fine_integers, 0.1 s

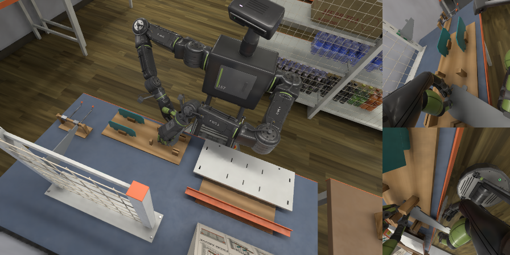R 268 -198 811, 38 92 0, 0 0 -100, 33, tips 15 22 124, 24 71 126, 7 71 126, -10 40 66, -21 40 60. L 389 -192 825, 4 11 -99, -61 79 7, 11, tips 15 -34 124, 23 -60 126, 6 -60 125, -10 -40 66, -22 -39 59. Base. Camera 817 -12 1632, -55 -11 -83, -35 93 11
26824,-19776,81103,-15477,3115,-3081,3339,1542,2247,12416,2426,7067,12554,674,7104,12572,-958,4036,6591,-2116,3956,6026,38938,-19162,82518,-9882,28994,1463,1086,1451,-3415,12449,2335,-5963,12564,639,-6040,12523,-959,-4033,6563,-2159,-3939,5948,0,0,0

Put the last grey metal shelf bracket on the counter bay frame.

26800,-19791,81106,-15476,3114,-3083,3351,1540,2253,12417,2424,7069,12552,677,7100,12575,-959,4038,6571,-2097,3961,6025,38170,-19145,82327,-9866,29004,1483,1106,1553,-3325,12480,2335,-5963,12464,618,-6114,12610,-962,-4046,6529,-2131,-3866,5977,-1,-13,-3
